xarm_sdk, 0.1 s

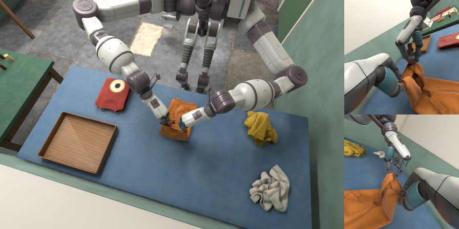R 774 -54 183, 12 17 -98, 64 74 20, 0, tips 23 48 152, 24 70 154, 9 55 79. L 781 62 182, 12 -21 -97, -65 72 -24, 0, tips 23 -48 151, 25 -69 153, 9 -56 79. Base. Camera 1092 95 1053, -38 -12 -92, -26 96 -2
right.set_servo_cartesian([773.9, -54.0, 182.8, 168.3, -1.1, 139.3])
right.set_gripper_position(0)
right.move_thumb(23.0, 48.4, 151.8)
right.move_index(24.4, 70.5, 153.6)
right.move_middle(8.6, 55.4, 79.0)
left.set_servo_cartesian([781.3, 61.6, 182.5, -166.4, -2.7, -138.4])
left.set_gripper_position(0)
left.move_thumb(22.6, -47.6, 151.1)
left.move_index(24.7, -69.1, 153.0)
left.move_middle(8.7, -55.9, 78.8)
base.move(0.0, 0.0, 0.0)

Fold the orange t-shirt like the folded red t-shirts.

right.set_servo_cartesian([773.6, -53.8, 183.4, 168.4, -1.2, 139.4])
right.move_thumb(23.9, 68.2, 143.9)
right.move_index(27.5, 51.3, 145.5)
right.move_middle(8.6, 55.4, 78.9)
left.set_servo_cartesian([781.0, 61.7, 182.8, -166.4, -2.8, -138.5])
left.move_thumb(23.8, -64.8, 144.8)
left.move_index(27.5, -52.4, 146.0)
left.move_middle(8.7, -56.0, 78.9)
base.move(0.2, 0.2, 0.0)
